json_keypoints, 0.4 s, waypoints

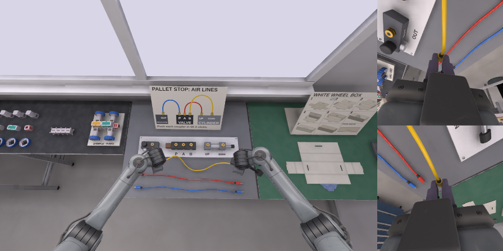R 332 -270 108, -2 -21 -98, 93 -37 6, 13. L 342 181 110, -1 21 -98, -94 -33 -6, 13. Base. Head 0 69. Camera 216 0 1020, 36 0 -93, 0 -100 0
{"right": {"points": [334.6, -245.1, 225.8, 317.2, -264.1, 107.5, 347.4, -276.1, 109.5]}, "left": {"points": [343.1, 155.7, 226.9, 326.6, 175.2, 108.5, 357.2, 186.0, 110.5]}, "base": [0.0, 0.0, 0.000], "head": [0.001, 1.200]}

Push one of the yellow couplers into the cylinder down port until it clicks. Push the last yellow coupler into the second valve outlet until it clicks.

{"right": {"points": [322.4, -262.6, 272.5, 328.2, -241.1, 154.1, 344.4, -252.8, 154.5]}, "left": {"points": [326.8, 128.5, 273.4, 333.2, 108.0, 155.0, 349.8, 119.2, 155.6]}, "base": [-0.2, -0.2, 0.000], "head": [-0.001, 1.199]}
